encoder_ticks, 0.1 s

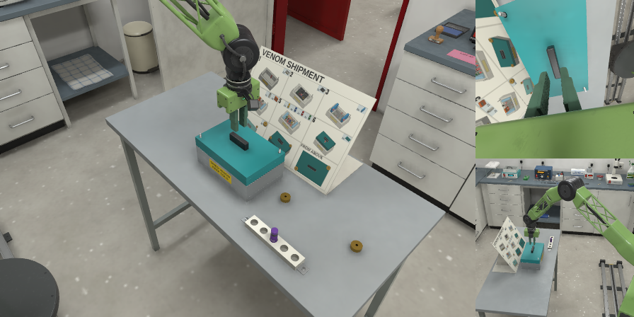R joints 7 54 85 0 41 -121, 975 -117 164, 0 0 -100, -92 -40 0, 21. Torso joints 816. Base. Camera 721 -900 818, 22 70 -68, 95 -31 -1
2131,2663,3015,2047,2515,676,21,816,0,0,2048

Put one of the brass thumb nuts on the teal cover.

2132,2664,3013,2048,2516,674,21,816,1,-2,2047
